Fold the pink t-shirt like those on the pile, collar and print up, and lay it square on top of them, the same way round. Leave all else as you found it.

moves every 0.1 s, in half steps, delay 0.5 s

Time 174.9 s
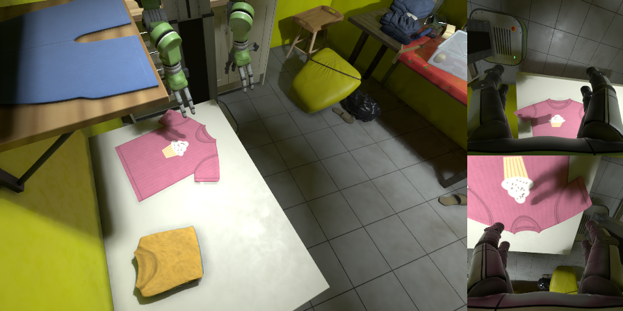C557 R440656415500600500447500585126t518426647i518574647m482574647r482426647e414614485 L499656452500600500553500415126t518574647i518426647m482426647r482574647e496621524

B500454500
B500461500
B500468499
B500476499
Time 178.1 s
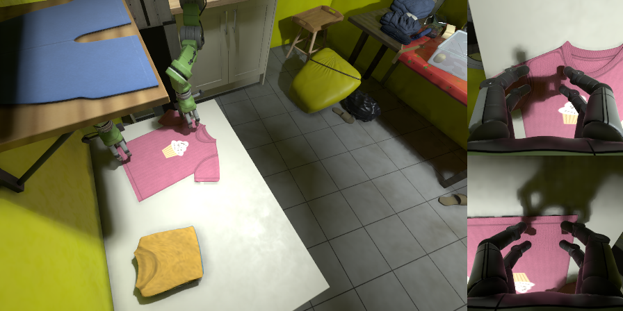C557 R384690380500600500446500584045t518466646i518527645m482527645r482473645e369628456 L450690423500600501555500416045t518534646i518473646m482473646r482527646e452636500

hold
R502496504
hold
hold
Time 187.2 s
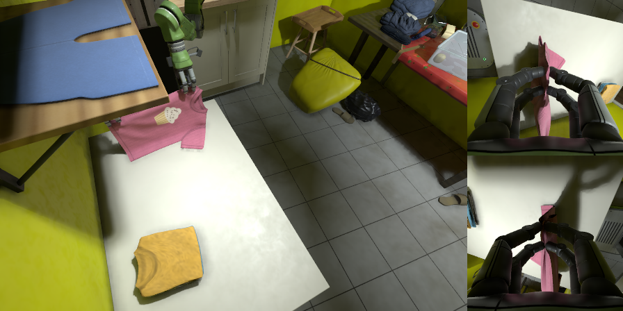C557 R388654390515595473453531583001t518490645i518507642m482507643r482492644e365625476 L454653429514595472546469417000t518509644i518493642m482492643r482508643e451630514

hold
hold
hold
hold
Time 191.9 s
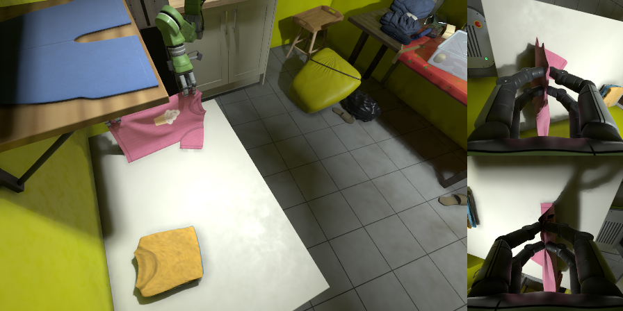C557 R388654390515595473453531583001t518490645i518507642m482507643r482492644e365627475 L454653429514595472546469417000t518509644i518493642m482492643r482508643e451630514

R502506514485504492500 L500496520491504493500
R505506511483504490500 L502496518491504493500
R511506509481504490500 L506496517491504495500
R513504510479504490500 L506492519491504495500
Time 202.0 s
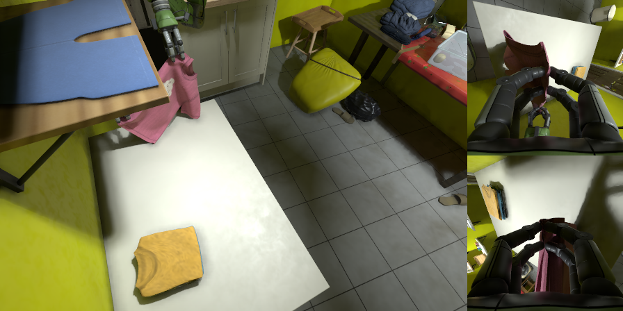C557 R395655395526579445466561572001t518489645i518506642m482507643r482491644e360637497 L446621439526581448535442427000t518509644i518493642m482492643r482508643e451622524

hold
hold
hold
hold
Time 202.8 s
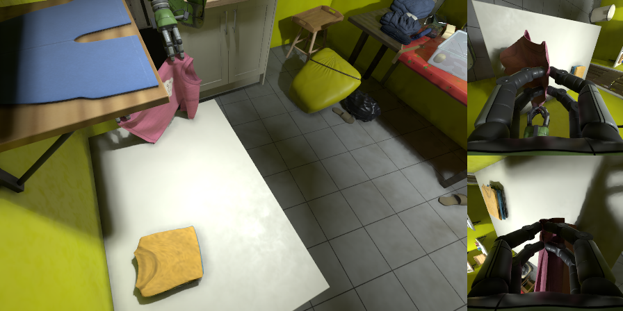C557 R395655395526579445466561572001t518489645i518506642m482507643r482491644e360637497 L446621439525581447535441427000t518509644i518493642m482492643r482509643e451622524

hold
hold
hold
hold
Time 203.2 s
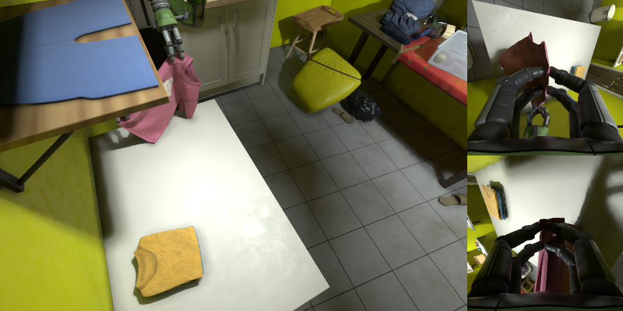C557 R395655395526579445466561572001t518489645i518506642m482507643r482491644e360637497 L446621439525581447535441427000t518509644i518493642m482492643r482509643e451622524

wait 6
R498504500 L503500494
R498510498502500502500 L506504485
R496516496506500503500 L509510473
R495520493508500503500 L514516465502500502500
R493520489508500503500 L519520460
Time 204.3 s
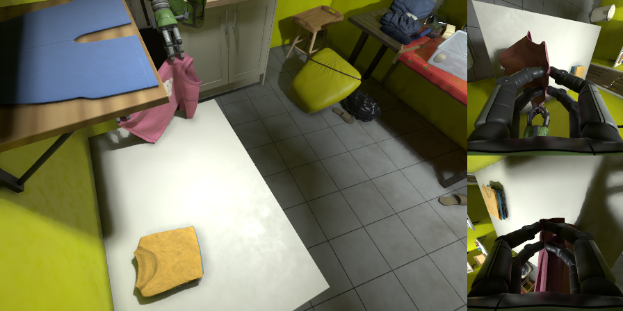C557 R395655395526579445466561572001t518489645i518506642m482507643r482491644e360637497 L446621439525581447535441427000t518509644i518493642m482492643r482509643e451622524

R493516487507500505500 L523528458504500502500
R498512482507502505500 L529534459
R505508474508502503500 L537540460504500502500
R512504465506500503500 L539544462504500502500
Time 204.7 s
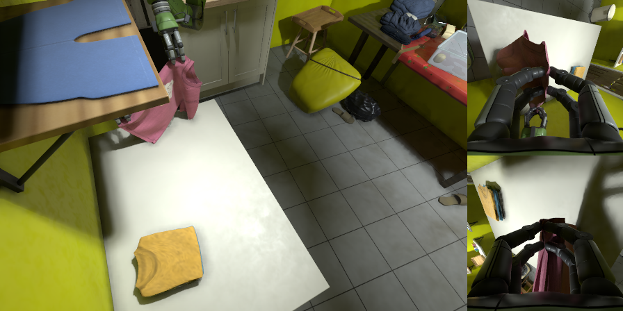C557 R394658394525582448465558574001t518489645i518506642m482507643r482491644e361637495 L448623434525582448535442427000t518509644i518493642m482492643r482508643e450624520

R515502459506500503500i500468479 L538546464506502503500
R517500458506500503500 L536546466506502503500
R517498462506500503500 L534544466504500502500
R516498464505500505500 L534542466506500503500
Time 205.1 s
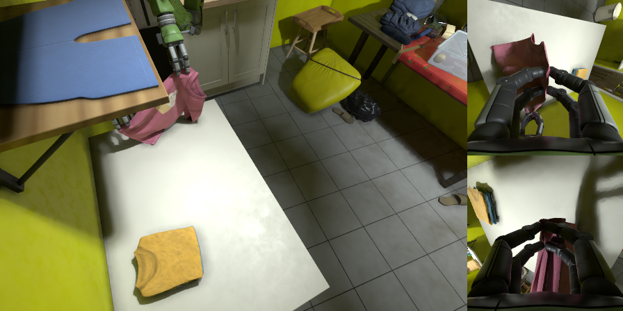C557 R394661390523585453464553577001t518489645i518506642m482507643r482491644e362637489 L454630425524584450536445425000t518509644i518493642m482492643r482508643e450627514

R518498464505500505500t500527484 L534540464507500505500
R521498462506500503500 L535540462507500505500
R520498464506500503500 L533544460505500505500
R519498462506500503500 L531546457506500503500
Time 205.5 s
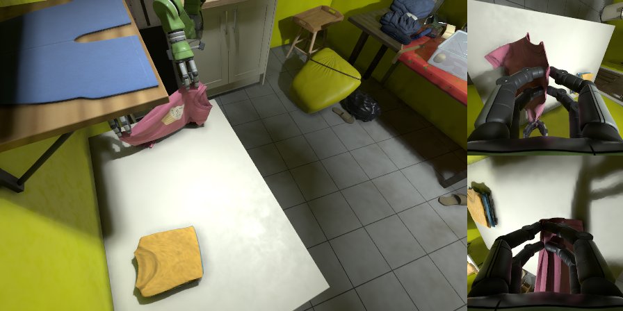C557 R397662381521588457463548579001t518489645i518506642m482507643r482491644e365636478 L461639417522586454537449422000t518509644i518493642m482492643r482508643e452630509

R516498464506500503500 L527544459508500503500
R514498467506500503500 L523536462506500503500
R513498473506500503500 L520526468504500502500
R510498479 L517520478504500502500
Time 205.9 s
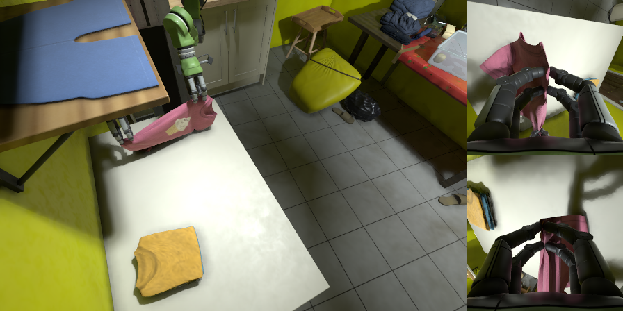C557 R401662373519590461461543581001t518489645i518506643m482507643r482492644e369633467 L468648409519589459539455419000t518509644i518493642m482492643r482508643e454630502

R506496487502500502500 L512514487
R503498494 L505508495t500475486
hold
L500498502
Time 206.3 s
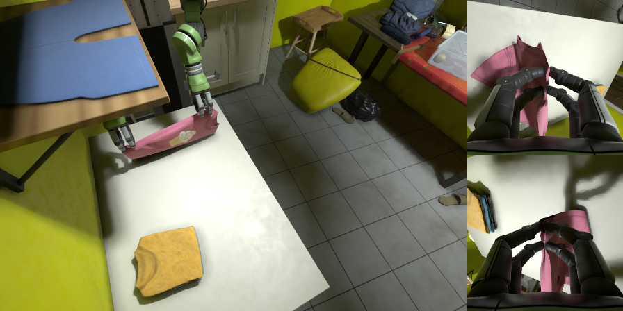C557 R404663366517592465460539583001t518489645i518506643m482507643r482492644e372630458 L473656401518592464539460417000t518509644i518493642m482492643r482508643e456630495

Lt500475485i500533479m500533479
R500498502 Lr500466478
Li500533478
Lm500533478
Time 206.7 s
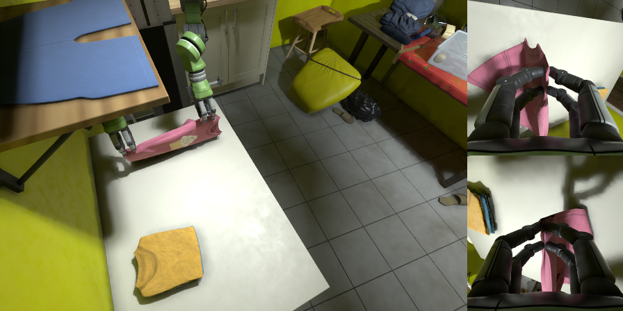C557 R405663364516593466460537584001t518489645i518506643m482507643r482492644e373629455 L474659399517592465540461417000t518509644i518492643m482492643r482508643e456629492

hold
hold
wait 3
R500492504498500498500 L502496502
R499486506494500497500 L502494504
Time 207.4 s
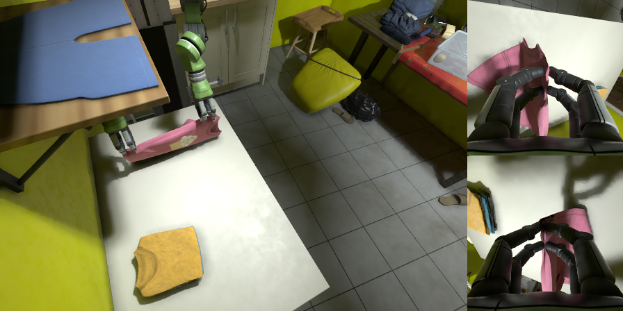C557 R405663364516593466460538584001t518489645i518506643m482507643r482492644e373629455 L474659399517592465540461417000t518509644i518492643m482492643r482508643e456629493

R501478510491500495500 L502494504
R500472514489500495500 L503494506498500500500
R502468516487500494500 L505492505
R504468517487500494500 L505492505498500500500
R506468515487500492500 L505494505498500498500
R505468513485500492500 L507494505498500498500
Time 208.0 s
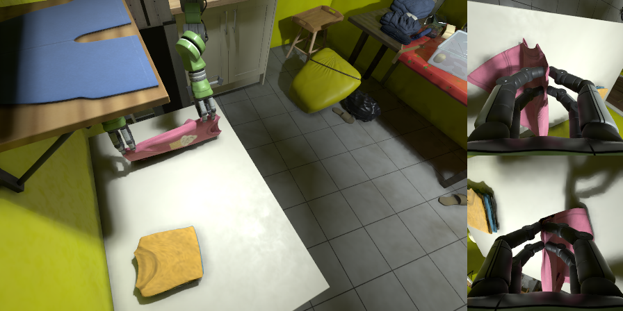C557 R405660364518591463461541582001t518489645i518506643m482507643r482492644e372630457 L475658399517592465540461417000t518509644i518492643m482492643r482508643e456629493

R504470515487500492500 L505494505
R502472514487500494500 L505494507498500500500
R501478512491500495500
R501482508492500497500 L501498506498500500500
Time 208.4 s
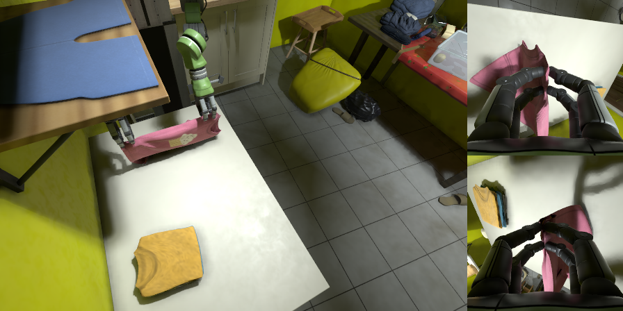C557 R406654367522586454463551578001t518489645i518506643m482507643r482492644e371632463 L476657400517591463539460417000t518509644i518492643m482492643r482508643e457629493

hold
L500498502
Rr500536475
R500498502
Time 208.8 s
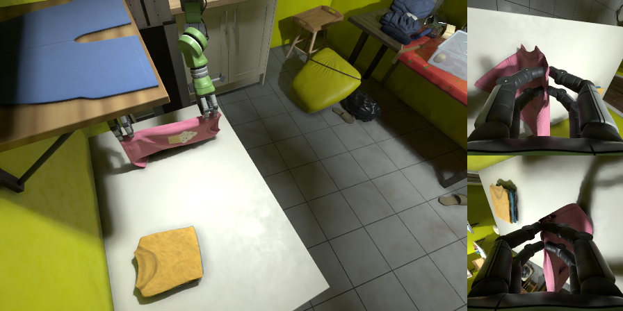C557 R407648369525581447465559573001t518489645i518506642m482507643r482491644e369633468 L477656400518591462539458418000t518509644i518492643m482492643r482509643e457630494

hold
hold
hold
hold
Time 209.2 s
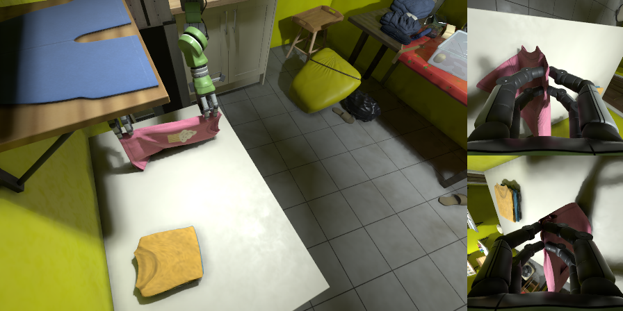C557 R407647369526580446466560572001t518489645i518506642m482507643r482491644e369633468 L477656400518591462539458418000t518509644i518492643m482492643r482509643e457630495

hold
hold
hold
hold
hold
hold
hold
hold
Li500534478
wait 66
R500494500498500498500 L500498500
R502490496496500498500 L502498498
R503486492494500497500 L502496498
R505484489494500497500 L502494496498500500500
R505482489494500497500 L500492496
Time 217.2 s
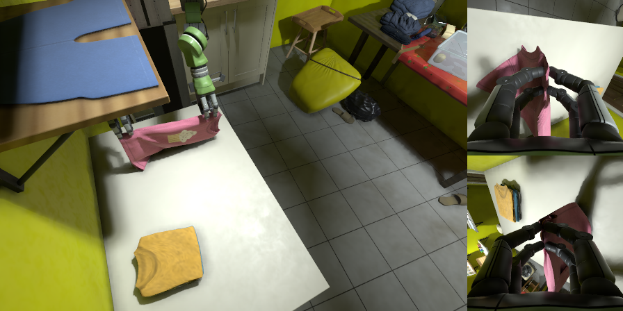C557 R407647369526580446466560572001t518489645i518506642m482507643r482491644e369633468 L477656400518591462539458418000t518509644i518492643m482492643r482508643e457630495

R505482491494500497500 L500492496498500498500
R505486493494500497500 L500492498
R503488494 L500494498
R502494498
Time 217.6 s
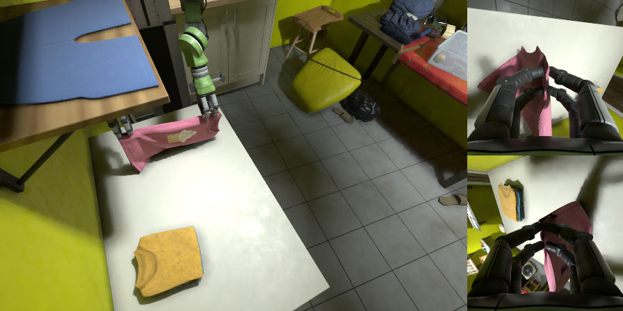C557 R408645367527578443467563570001t518489645i518506642m482507643r482491644e370633467 L477655399518591462539458418000t518509644i518492643m482492643r482508643e457629494

R500496500498500500500
hold
hold
hold
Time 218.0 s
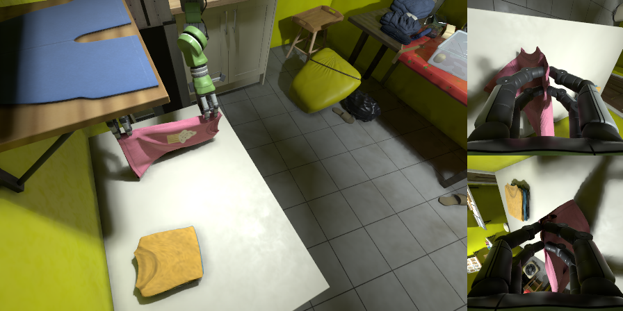C557 R409642365528576441468565568001t518489645i518506642m482507643r482491644e370633466 L477654398519590461539457419000t518509644i518492643m482492643r482508643e457629493

hold
hold
hold
hold
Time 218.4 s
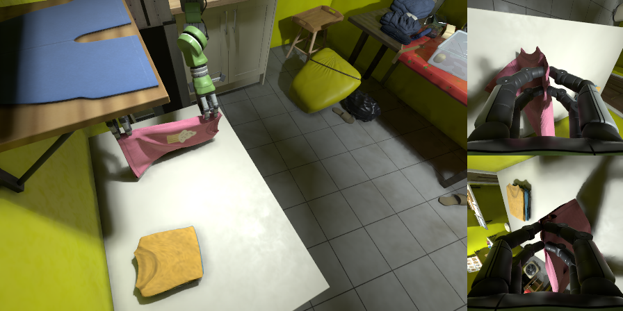C557 R409642365528575441468566568001t518489645i518506642m482507643r482491644e370633466 L477654398519590461539457419000t518509644i518492643m482492643r482508643e457629493

hold
hold
hold
hold
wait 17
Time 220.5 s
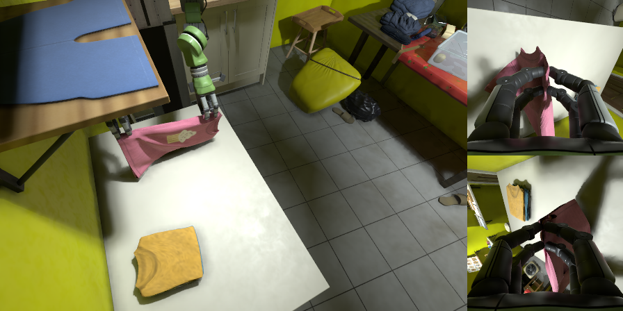C557 R409642365528575441468566568001t518489645i518506642m482507643r482491644e370633466 L477654398519590461539457419000t518509644i518492643m482492643r482508643e457629493

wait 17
R518502470502500500500 L517508472
R534508435504500500500 L533520441502500502500
R549524411506500503500 L545532425
R551538409507500505500 L547538423
R545544425509500505500 L542534434502500500500
R534544448509500505500 L536528448
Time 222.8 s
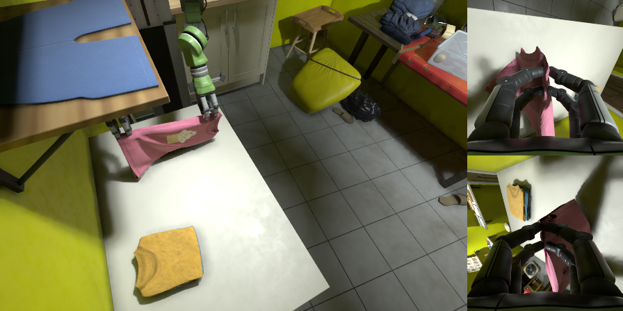C557 R409642365528575441468566568001t518489645i518506642m482507643r482491644e371633464 L477654398519590461539457419000t518509644i518492643m482492643r482508643e457629491

R528548465509500505500 L533526462500500500500
R525550475511500505500 L532528471
R521550478511500505500 L529526477500500502500
R516550480511500505500 L523524478
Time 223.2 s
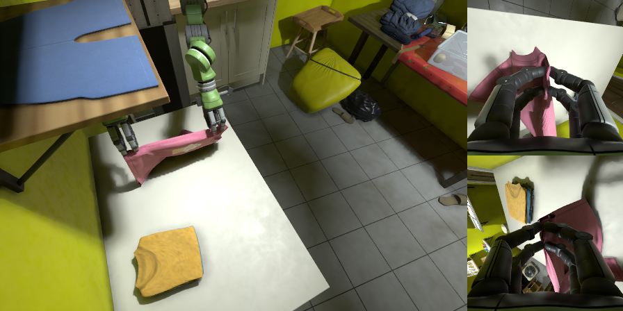C557 R418648347526579445466561572001t518489645i518506642m482507643r482491644e378627447 L486661382518591463539459418000t518509644i518492643m482492643r482508643e462624478

R510544485509500505500 L516518482500500500500
R507532493508500503500 L510512487
R502516500504500502500 L504504496
R500504504502500500500m500467477
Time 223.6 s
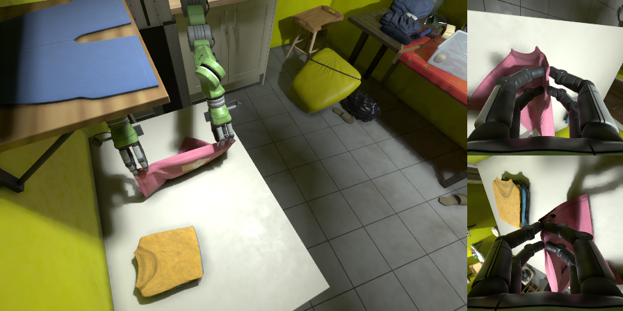C557 R424659339523585452463553577001t518489645i518506643m482507643r482492644e383622438 L493667374517592464539460417000t518509644i518492643m482492643r482508643e466620471

hold
L500498502
hold
hold
